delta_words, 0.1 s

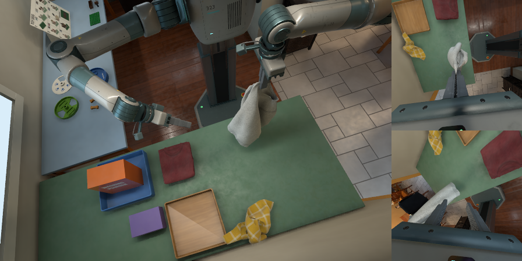R -185 803 370, 55 82 13, -76 43 48, 60. L 134 682 447, 0 100 0, -23 0 97, 3. Base. Camera 1244, -15 91 38, 99 16 0

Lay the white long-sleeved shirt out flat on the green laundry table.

R right 26 up 15 away 4 tipaway 3 cw 3 tipright 6 L right 0 B500500500
